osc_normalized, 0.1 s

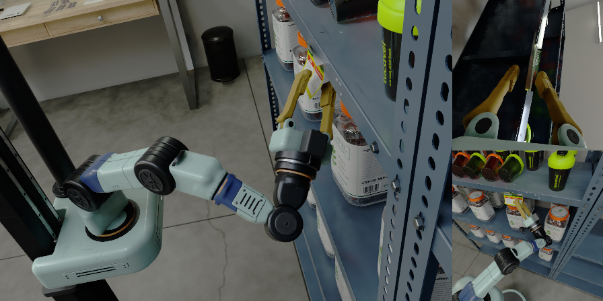R 490 -43 1230, 43 72 54, -80 3 60, 32. Camera 359 -594 1574, -4 78 -62, 98 -9 -18

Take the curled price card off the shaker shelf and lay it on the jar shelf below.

[0.000, 0.000, 0.000, 0.000, 0.000, 0.000, 1.00]
